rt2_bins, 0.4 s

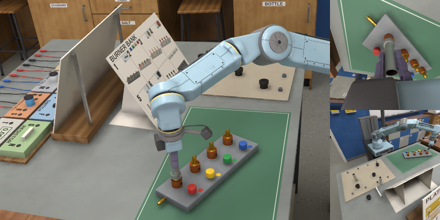R 602 420 112, 0 0 -100, 51 -86 0, 21. Base. Camera 261 1320 860, 31 -80 -52, -95 -30 -11

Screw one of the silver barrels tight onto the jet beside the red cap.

0 130 129 128 128 128 88 212 128 128 128
